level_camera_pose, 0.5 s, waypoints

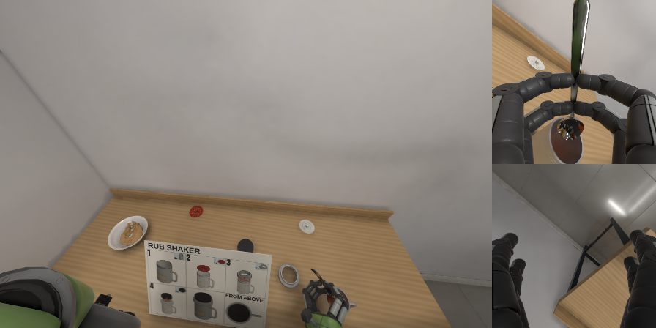R 882 541 22, 24 97 4, -81 22 -55, 126, tips 18 -74 147, 18 74 147, -18 74 147, -18 -74 147. L 250 638 155, 41 9 91, 69 -68 -25, 1, tips 18 10 130, 18 -8 130, -18 -8 130, -18 7 130. Base. Head 6 41. Camera 820, 0 66 75, 100 0 0
R720635255524597504419522445126t500500500i500500500m500500500r500500500 L562659289541509591569432475001t500500500i500500500m500500500r500500500 B500500500 E500500

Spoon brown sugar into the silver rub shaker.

R720635256524597504420522445126 L563659288552496585564436458000t500497498i498503498m498503498r500498499
